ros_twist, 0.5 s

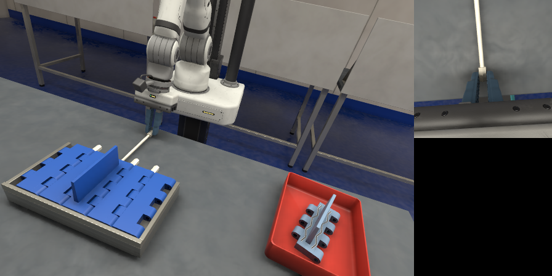R 441 -3 18, 18 -2 -98, -8 -100 0, 12. Camera 1004 236 414, -83 -11 -55, -23 96 16

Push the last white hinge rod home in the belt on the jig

twist: {linear: {x: 0.005, y: -0.001, z: 0.055}, angular: {x: 0.00, y: -0.03, z: 0.00}}
gripper: {position: 0.000}
